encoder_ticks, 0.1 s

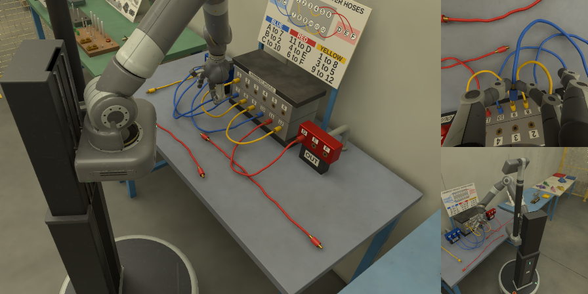R joints -17 36 39 115 -44 41 -39, 380 391 174, 1 9 -100, -26 96 8, 4, tips 0 -17 174, 30 95 176, 0 10 174, -30 95 176. Torso joints 866. Base. Camera 228 -830 1026, 11 73 -67, 99 -11 5
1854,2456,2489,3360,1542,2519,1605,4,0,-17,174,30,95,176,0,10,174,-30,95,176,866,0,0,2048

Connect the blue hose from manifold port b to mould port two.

1870,2524,2518,3255,1526,2581,1451,0,0,7,162,30,95,177,0,-20,157,-30,95,176,866,0,0,2048
